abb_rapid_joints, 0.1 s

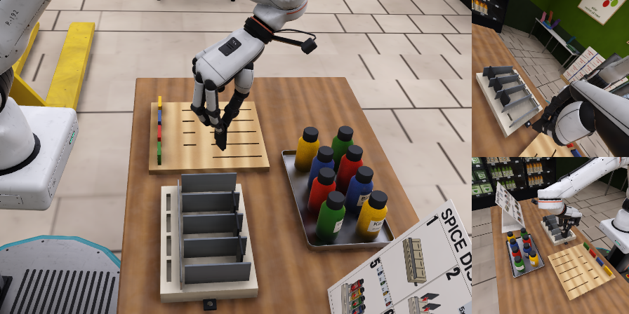R joints -9 30 80 -65 136 108, 546 7 1018, -5 -2 -100, -86 -51 6, 0, tips 22 54 176, 35 74 178, 9 75 177, -15 60 80, -31 60 72. Torso joints 505. Base. Camera 534 -839 1644, 5 76 -65, 100 -1 6
MoveAbsJ [-9.2,30.3,80.5,-65.1,136.4,107.6], vmax, fine, tool0;
g_MoveTo 0.0;
Set_thumb [21.6,54.4,175.7];
Set_index [35.0,74.1,177.9];
Set_middle [9.0,75.1,177.1];
Set_ring [-14.6,60.3,79.6];
Set_little [-31.1,59.8,72.3];
Set_torso [505.0];
Set_base [0.0,0.0,0.0];

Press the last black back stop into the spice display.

MoveAbsJ [-3.9,33.2,75.9,-66.3,141.0,107.4], vmax, fine, tool0;
Set_thumb [24.4,79.0,165.9];
Set_index [30.7,60.4,172.2];
Set_middle [8.0,64.7,171.8];
Set_ring [-14.9,60.7,79.2];
Set_little [-30.2,59.1,72.1];
